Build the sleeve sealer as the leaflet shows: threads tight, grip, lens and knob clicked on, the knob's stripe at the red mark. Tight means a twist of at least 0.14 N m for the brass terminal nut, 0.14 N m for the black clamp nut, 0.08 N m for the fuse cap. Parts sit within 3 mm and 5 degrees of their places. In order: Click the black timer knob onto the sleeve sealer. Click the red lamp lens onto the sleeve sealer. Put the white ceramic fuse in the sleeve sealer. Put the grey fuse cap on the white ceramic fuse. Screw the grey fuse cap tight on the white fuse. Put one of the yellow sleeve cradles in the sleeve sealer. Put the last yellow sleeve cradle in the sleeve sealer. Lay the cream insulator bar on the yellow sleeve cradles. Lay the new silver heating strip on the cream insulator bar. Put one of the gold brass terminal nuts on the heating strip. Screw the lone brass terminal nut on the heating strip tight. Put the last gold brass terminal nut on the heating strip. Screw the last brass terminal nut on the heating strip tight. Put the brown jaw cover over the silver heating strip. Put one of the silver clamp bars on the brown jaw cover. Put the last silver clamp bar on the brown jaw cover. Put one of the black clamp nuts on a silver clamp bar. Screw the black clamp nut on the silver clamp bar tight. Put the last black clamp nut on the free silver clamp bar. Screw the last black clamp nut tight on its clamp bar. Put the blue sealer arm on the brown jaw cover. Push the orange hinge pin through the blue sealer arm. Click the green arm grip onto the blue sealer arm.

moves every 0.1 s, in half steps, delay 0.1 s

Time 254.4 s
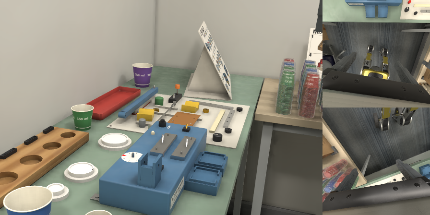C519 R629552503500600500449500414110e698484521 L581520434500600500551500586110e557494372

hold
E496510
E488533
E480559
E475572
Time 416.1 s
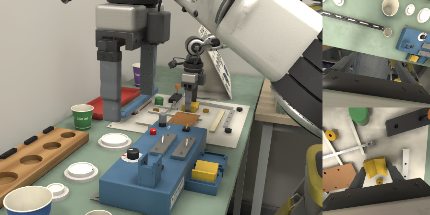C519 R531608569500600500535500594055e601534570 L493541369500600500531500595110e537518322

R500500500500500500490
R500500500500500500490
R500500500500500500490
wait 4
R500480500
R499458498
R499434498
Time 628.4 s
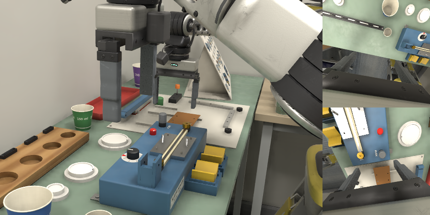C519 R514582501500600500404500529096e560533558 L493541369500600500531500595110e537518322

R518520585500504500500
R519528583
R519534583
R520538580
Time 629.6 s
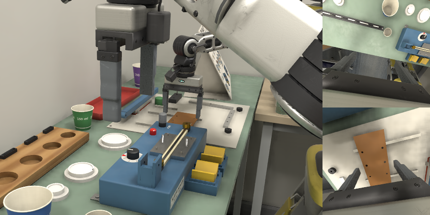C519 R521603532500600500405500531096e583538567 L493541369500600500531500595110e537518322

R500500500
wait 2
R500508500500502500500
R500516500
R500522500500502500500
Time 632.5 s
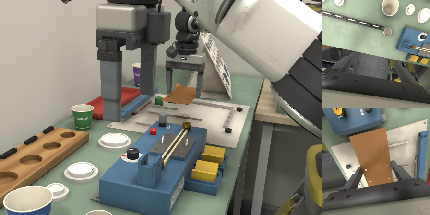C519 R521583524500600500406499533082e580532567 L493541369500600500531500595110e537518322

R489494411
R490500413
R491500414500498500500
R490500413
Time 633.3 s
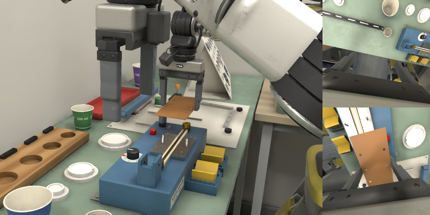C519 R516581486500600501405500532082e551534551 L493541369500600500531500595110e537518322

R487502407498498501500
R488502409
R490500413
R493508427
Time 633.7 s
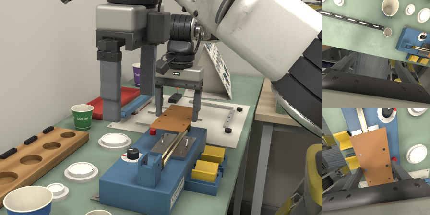C519 R513581464500600500405500531082e535534532 L493541369500600500531500595110e537518322

R493518445
R498528470
R499528489
R500520500
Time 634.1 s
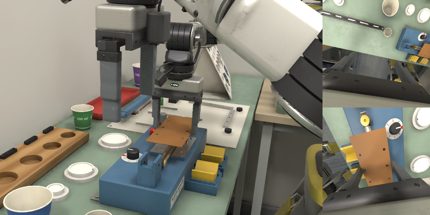C519 R512586456500600500405500531082e532535525 L493541369500600500531500595110e537518322

R501510502
R501504502
hold
hold
R500504500
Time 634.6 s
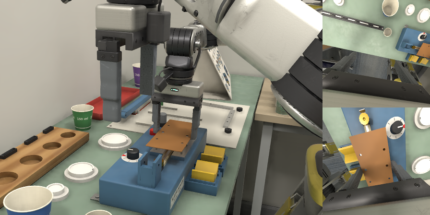C519 R512588456500600500405500531082e533537525 L493541369500600500531500595110e537518322

R498506501500498500500
R498506501
R500506500
hold
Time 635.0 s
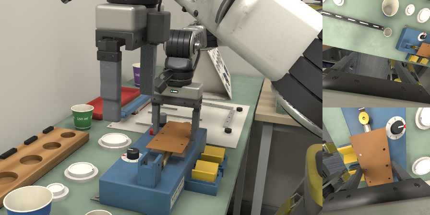C519 R512589456500600500405500530082e533537526 L493541369500600500531500595110e537518322

hold
R500500500
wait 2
R501500502
R501502502
R501504502
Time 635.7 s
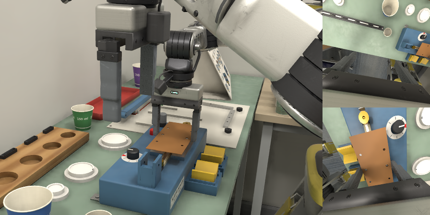C519 R512589457500600500405500530082e533538526 L493541369500600500531500595110e537518322

R501504502
R500504500
R500506500
R500508500
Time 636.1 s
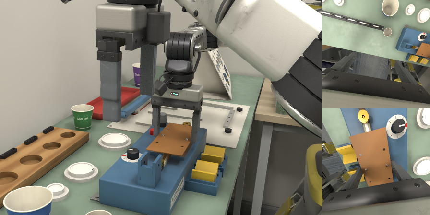C519 R513590457500600500405500531082e533538526 L493541369500600500531500595110e537518322

R501508502
R501508502
R501508502
R501506502502500499500
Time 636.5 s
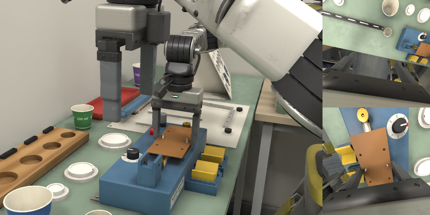C519 R513592457500600500405500531082e533539526 L493541369500600500531500595110e537518322

R500506500
R500506500
R498504501
R499504503
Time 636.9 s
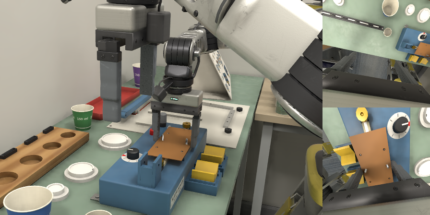C519 R513593457500600500405500531082e533540526 L493541369500600500531500595110e537518322

hold
R501504502
R500504500500500500500
hold
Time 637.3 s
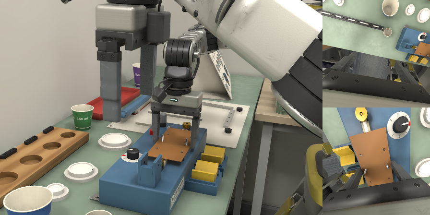C519 R512594457500600500405500531082e533540526 L493541369500600500531500595110e537518322

hold
R500500500
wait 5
R500500500500500500514
R501500502500500500512
hold
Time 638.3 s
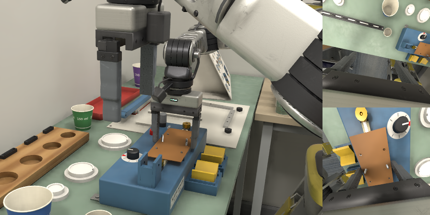C519 R512594457500600500405500531096e533540526 L493541369500600500531500595110e537518322

R500500500
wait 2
R500490500
R502472499
R505454509
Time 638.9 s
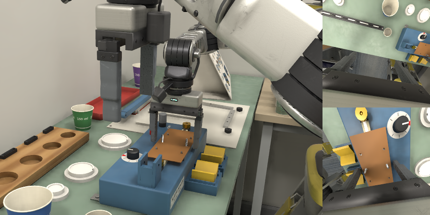C519 R512593457500600500405500531094e533540526 L493541369500600500531500595110e537518322

R510444527
R520452551
R530478570
R537496582
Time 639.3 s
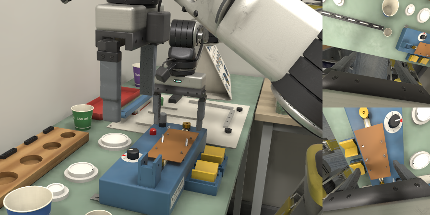C519 R516582464500600500405500531094e537534535 L493541369500600500531500595110e537518322

R539502583
R539500583
R539500586
R537502587
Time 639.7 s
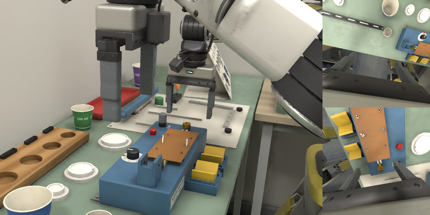C519 R524582482500600500405500531094e551534551 L493541369500600500531500595110e537518322

R537502587
R536500585
R536498585
R538498584
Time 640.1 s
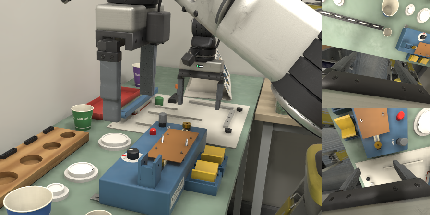C519 R532582500500600500405500531094e571533564 L493541369500600500531500595110e537518322

R539500583
R538500581
R538502581
R542510580
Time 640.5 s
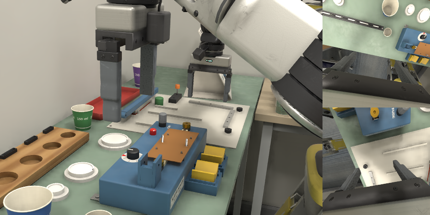C519 R539582516500600500405500531094e588531569 L493541369500600500531500595110e537518322

R546518575
R552524572
R553530570
R553534570
